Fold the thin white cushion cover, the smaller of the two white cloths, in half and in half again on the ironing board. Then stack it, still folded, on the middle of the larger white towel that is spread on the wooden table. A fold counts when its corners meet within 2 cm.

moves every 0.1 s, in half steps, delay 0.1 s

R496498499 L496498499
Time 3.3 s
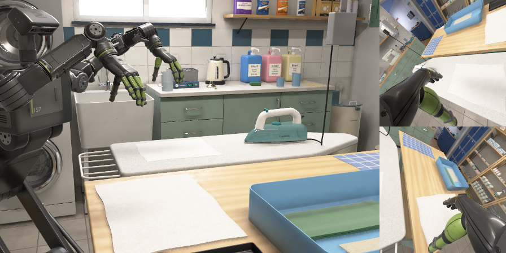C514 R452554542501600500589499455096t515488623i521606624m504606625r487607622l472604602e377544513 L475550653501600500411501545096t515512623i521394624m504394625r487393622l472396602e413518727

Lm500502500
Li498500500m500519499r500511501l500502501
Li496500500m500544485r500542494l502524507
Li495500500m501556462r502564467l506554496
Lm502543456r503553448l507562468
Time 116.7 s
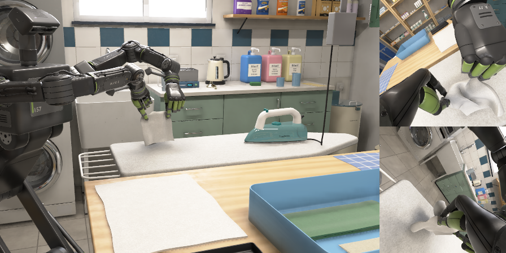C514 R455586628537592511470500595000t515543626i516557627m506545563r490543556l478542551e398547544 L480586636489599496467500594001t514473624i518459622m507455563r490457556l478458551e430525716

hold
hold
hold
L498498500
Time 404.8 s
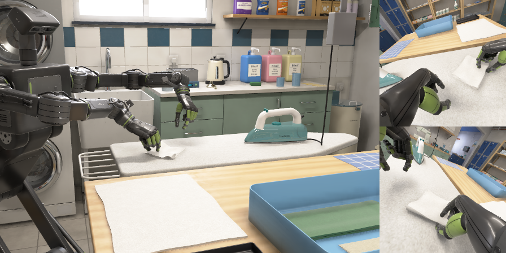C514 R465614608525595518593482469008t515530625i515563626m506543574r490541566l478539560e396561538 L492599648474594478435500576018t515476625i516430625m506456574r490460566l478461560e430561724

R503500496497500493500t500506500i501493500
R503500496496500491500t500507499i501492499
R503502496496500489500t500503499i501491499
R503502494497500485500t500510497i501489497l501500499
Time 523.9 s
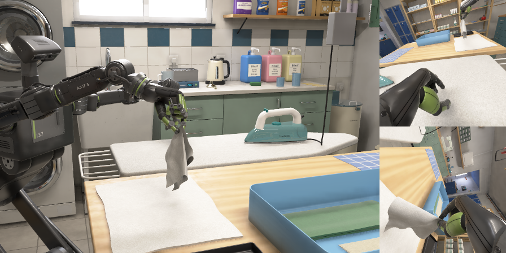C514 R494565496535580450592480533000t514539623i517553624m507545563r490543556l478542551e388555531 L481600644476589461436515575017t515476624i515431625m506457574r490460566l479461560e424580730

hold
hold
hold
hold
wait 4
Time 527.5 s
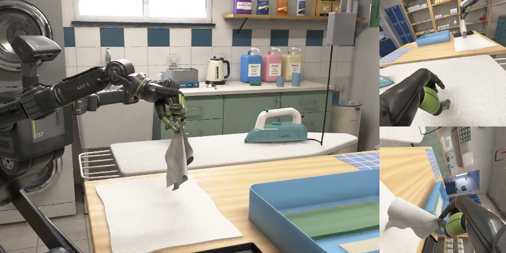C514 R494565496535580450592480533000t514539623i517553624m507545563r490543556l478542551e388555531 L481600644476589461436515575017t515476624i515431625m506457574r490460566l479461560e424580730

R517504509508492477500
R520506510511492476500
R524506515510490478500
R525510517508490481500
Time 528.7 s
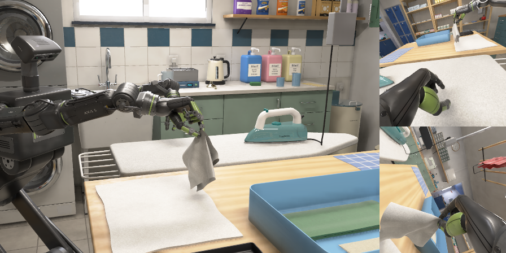C514 R508569505563571467577451541000t514539623i517553624m507545563r490543556l478542551e390565529 L481600644476589461436515575017t515476624i515431625m506457574r490460566l479461560e424580730

hold
hold
hold
hold
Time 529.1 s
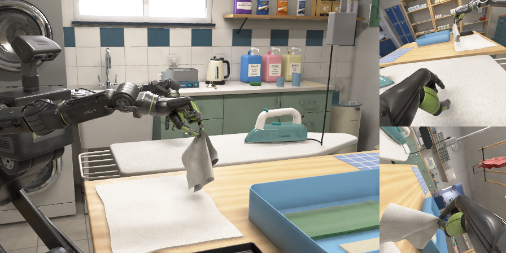C514 R508569505563571467577451541000t514539623i517553624m507545563r490543556l478542551e390565529 L481600644476589461436515575017t515476624i515431625m506457574r490460566l479461560e424580730

hold
hold
hold
hold
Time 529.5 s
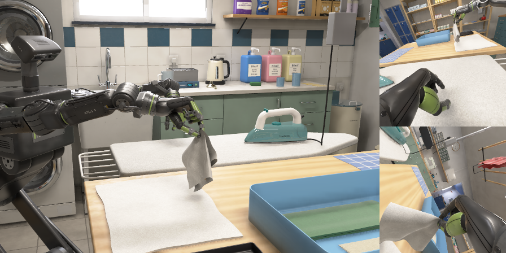C514 R508569505563571467577451541000t514539623i517553624m507545563r490543556l478542551e390565529 L481600644476589461436515575017t515476624i515431625m506457574r490460566l479461560e424580730

hold
hold
hold
hold
hold
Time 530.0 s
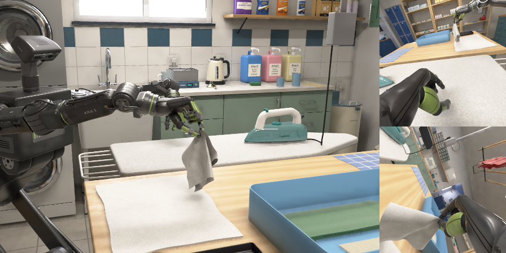C514 R508569505563571467577451541000t514539623i517553624m507545563r490543556l478542551e390565529 L481600644476589461436515575017t515476624i515431625m506457574r490460566l479461560e424580730

hold
hold
hold
hold
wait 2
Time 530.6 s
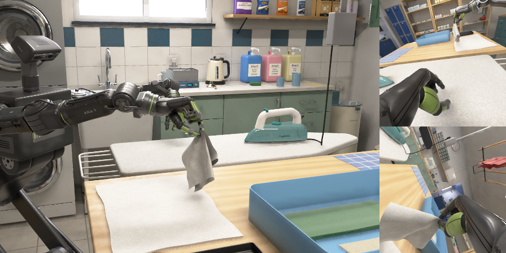C514 R508569505563571467577451541000t514539623i517553624m507545563r490543556l478542551e390565529 L481600644476589461436515575017t515476624i515431625m506457574r490460566l479461560e424580730

hold
hold
hold
hold
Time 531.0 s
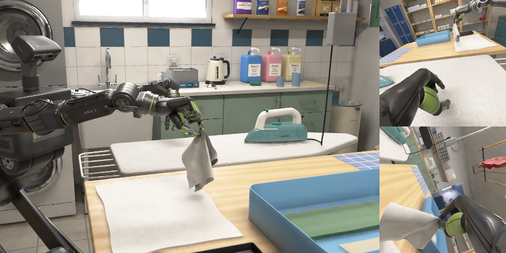C514 R508569505563571467577451541000t514539623i517553624m507545563r490543556l478542551e390565529 L481600644476589461436515575017t515476624i515431625m506457574r490460566l479461560e424580730

hold
hold
hold
hold
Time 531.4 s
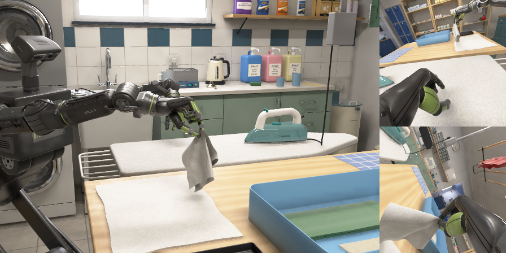C514 R508569505563571467577451541000t514539623i517553624m507545563r490543556l478542551e390565529 L481600644476589461436515575017t515476624i515431625m506457574r490460566l479461560e424580730

hold
hold
hold
hold
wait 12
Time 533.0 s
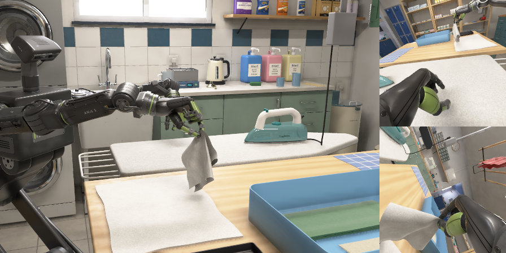C514 R508569505563571467577451541000t514539623i517553624m507545563r490543556l478542551e390565529 L481600644476589461436515575017t515476624i515431625m506457574r490460566l479461560e424580730

hold
hold
hold
hold
hold
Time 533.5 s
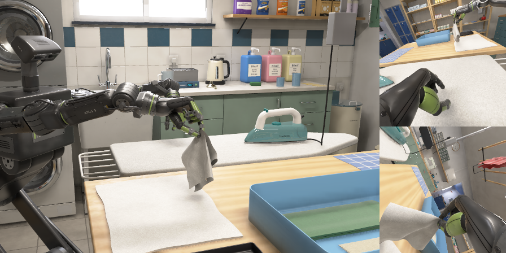C514 R508569505563571467577451541000t514539623i517553624m507545563r490543556l478542551e390565529 L481600644476589461436515575017t515476624i515431625m506457574r490460566l479461560e424580730

hold
hold
hold
hold
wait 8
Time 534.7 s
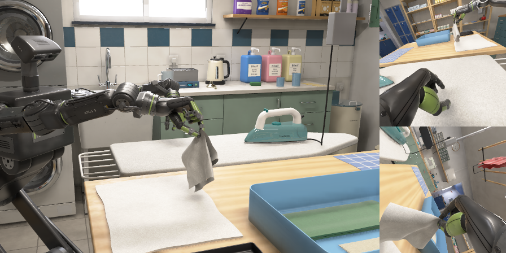C514 R508569505563571467577451541000t514539623i517553624m507545563r490543556l478542551e390565529 L481600644476589461436515575017t515476624i515431625m506457574r490460566l479461560e424580730

hold
hold
hold
hold
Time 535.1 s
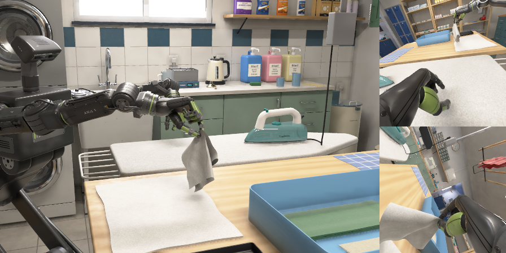C514 R508569505563571467577451541000t514539623i517553624m507545563r490543556l478542551e390565529 L481600644476589461436515575017t515476624i515431625m506457574r490460566l479461560e424580730

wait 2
R492510498
R489520496
R485524491500498500500
R480520490
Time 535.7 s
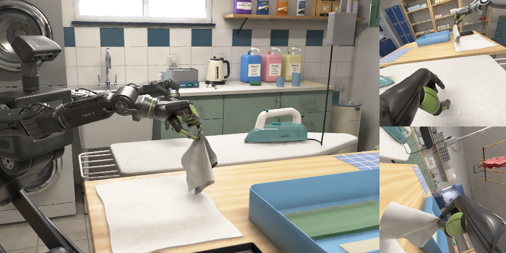C514 R507572504563571467577451541000t514539623i517553624m507545563r490543556l478542551e388568526 L481600644476589461436515575017t515476624i515431625m506457574r490460566l479461560e424580730

R474516487500496500500e472516464
R470514484e472510464
R467512479500498502500
R463512479500498502500
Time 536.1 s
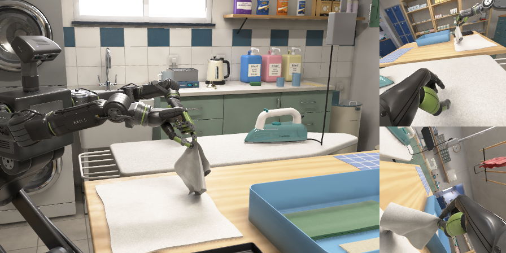C514 R502576501563571468576451543000t514539623i517553624m507545563r490543556l478542551e383571518 L481600644476589461436515575017t515476624i515431625m506457574r490460566l479461560e424580730

R463514479500496502500
R463518479
R467520481500498500500
R471518482
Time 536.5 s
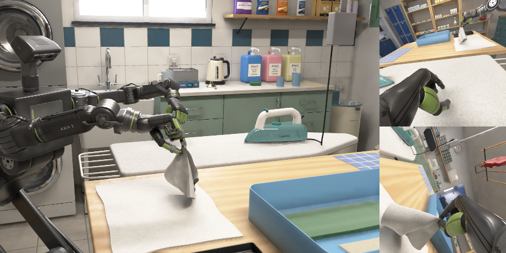C514 R495580496563571469576452544000t514539623i517553624m507545563r490543556l478542551e376574511 L481600644476589461436515575017t515476624i515431625m506457574r490460566l479461560e424580730

R481512490
R493502497
hold
hold
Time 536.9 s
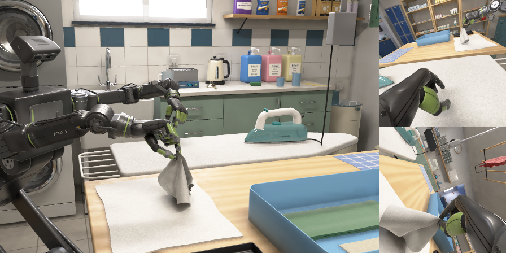C514 R492582495563571469576452544000t514539623i517553624m507545563r490543556l478542551e372577508 L481600644476589461436515575017t515476624i515431625m506457574r490460566l479461560e424580730

hold
hold
R496498499
hold
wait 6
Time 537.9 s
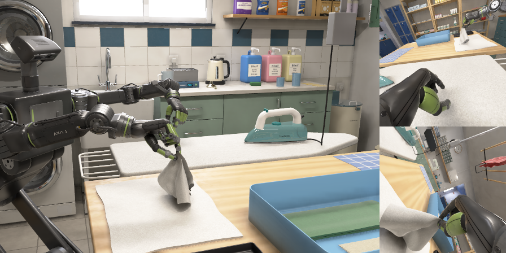C514 R492582495563571469576452544000t514539623i517553624m507545563r490543556l478542551e372577508 L481600644476589461436515575017t515476624i515431625m506457574r490460566l479461560e424580730

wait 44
R489504492500498500500
R481512484498496498500
R476518479498496498500
R473518481498494498500
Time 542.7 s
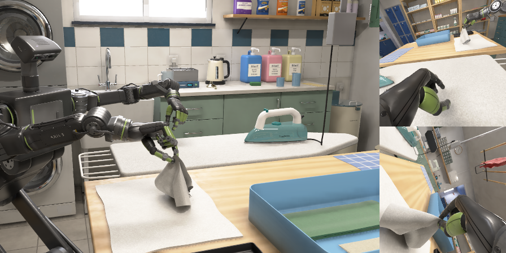C514 R490584493564571470575452546000t514539623i517553624m507545563r490543556l478542551e370578506 L481600644476589461436515575017t515476624i515431625m506457574r490460566l479461560e424580730

R474520479496494497500
R474522479496494497500
R474524479498492500500
R474524477500492498500
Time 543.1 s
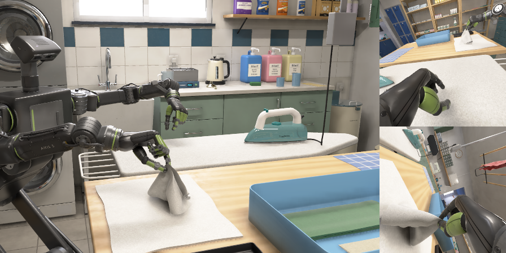C514 R485589488566569471572452551000t514539623i517553624m507545563r490543556l478542551e365583503 L481600644476589461436515575017t515476624i515431625m506457574r490460566l479461560e424580730

R474526475502492498500
R474528475502492498500
R476524477502494498500
R479520482500494500500
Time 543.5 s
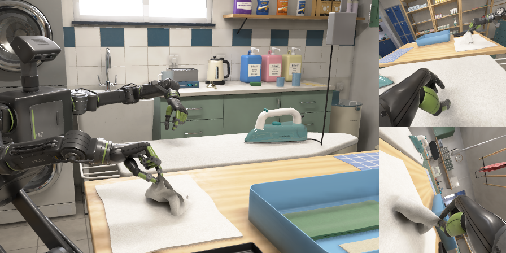C514 R480595483569568476568451554000t514539623i517553624m507545563r490543556l478542551e362589502 L481600644476589461436515575017t515476624i515431625m506457574r490460566l479461560e424580730

R486510489500496500500
hold
hold
hold
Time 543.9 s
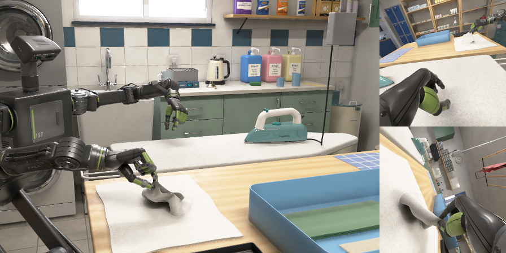C514 R478597481569569478567451555000t514539623i517553624m507545563r490543556l478542551e361591501 L481600644476589461436515575017t515476624i515431625m506457574r490460566l479461560e424580730

hold
hold
R500498502
hold
R500498500
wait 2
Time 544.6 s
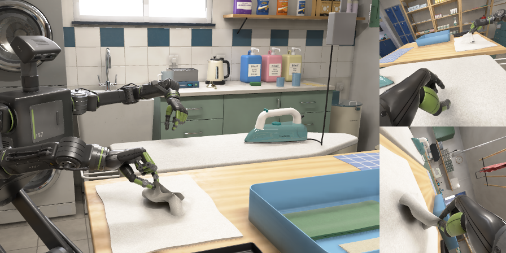C514 R478598481569569478567451555000t514539623i517553624m507545563r490543556l478542551e361591502 L481600644476589461436515575017t515476624i515431625m506457574r490460566l479461560e424580730

hold
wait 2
R498494502497508495500
R500490502491514492500e476492487
R499488504489518492500e474490487
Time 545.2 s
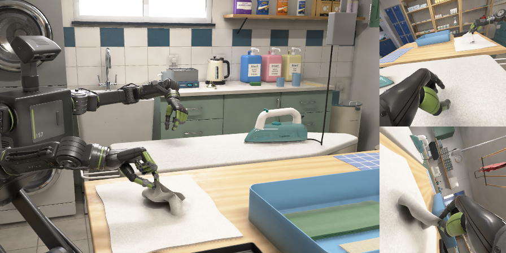C514 R478597481570567474568450554000t514539623i517553624m507545563r490543556l478542551e360591501 L481600644476589461436515575017t515476624i515431625m506457574r490460566l479461560e424580730

R499486504488520490500e476486487
R501488506488520490500e478482490
R501486506488520490500
R500488508490516490500
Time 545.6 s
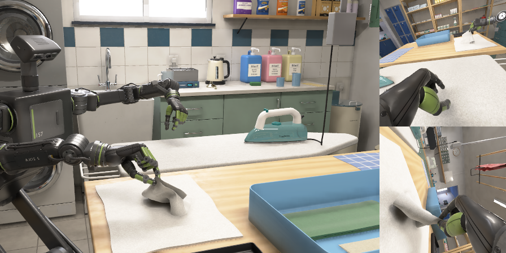C514 R479594482569559458572450548000t514539623i517553624m507545563r490543556l478542551e355588498 L481600644476589461436515575017t515476624i515431625m506457574r490460566l479461560e424580730

R500490508490516490500
R501490504492516490500
R502488502492518490500
R500490500491514492500
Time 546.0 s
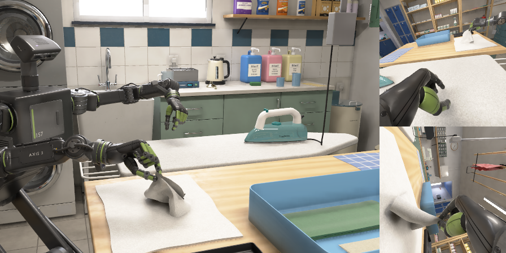C514 R480592483567550446574448543000t514539623i517553624m507545563r490543556l478542551e355591499 L481600644476589461436515575017t515476624i515431625m506457574r490460566l479461560e424580730

hold
hold
hold
hold
hold
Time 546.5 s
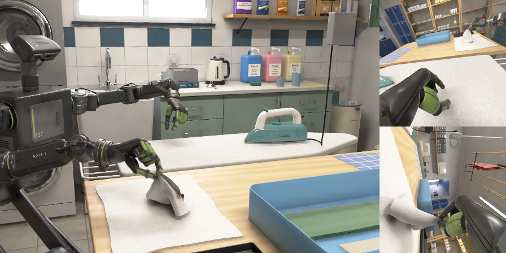C514 R480591482566547441574447541000t514539623i517553624m507545563r490543556l478542551e356597500 L481600644476589461436515575017t515476624i515431625m506457574r490460566l479461560e424580730

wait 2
R494506497504502501500
R489516494506504501500
R487522491507504503500
R486524489509504504500
R486524489509504504500
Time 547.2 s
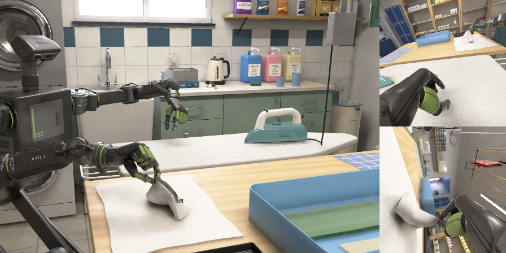C514 R478595481564550442576447537000t514539623i517553624m507545563r490543556l478542551e355598500 L481600644476589461436515575017t515476624i515431625m506457574r490460566l479461560e424580730

R488526490509504506500
R488526490509506506500
R488526490511506504500
R487526491511504504500
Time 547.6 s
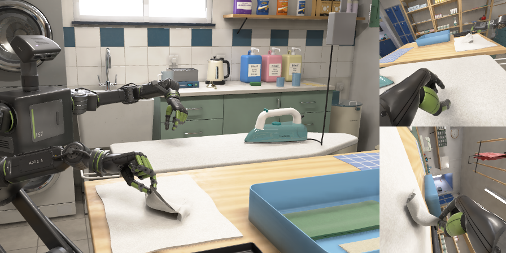C514 R476601479560557443579447531000t514539623i517553624m507545563r490543556l478542551e353600500 L481600644476589461436515575017t515476624i515431625m506457574r490460566l479461560e424580730

R488526490511504504500
R490524490511504504500
R491518492509504504500
R493510497
